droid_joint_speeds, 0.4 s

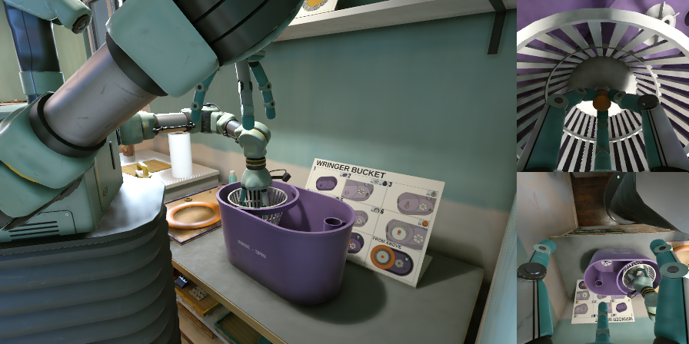R joints 124 31 -77 105 -106 141 120, 361 -128 1280, 0 0 -100, 0 100 0, 142, tips 0 -82 147, 71 41 147, -71 41 147. L joints 90 38 -96 111 -125 101 -31, 467 163 947, 3 0 -100, 28 -96 1, 20, tips 0 17 146, 17 -9 145, -16 -10 145. Torso joints 394. Base. Camera 269 -629 1332, 23 93 -29, 97 -25 -1

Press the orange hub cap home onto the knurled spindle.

[0.00, 0.00, 0.01, 0.02, 0.01, 0.00, 0.02, 0.00, 0.000, 0.000, 0.000, 0.000, 0.000, 0.000, 0.000, 0.000, 0.000, 0.02, 0.01, 0.01, 0.02, 0.01, 0.01, 0.01, 0.96, 0.000, 0.000, 0.000, 0.000, 0.000, 0.000, 0.000, 0.000, 0.000, 0.001, 0.000, 0.000, 0.000]
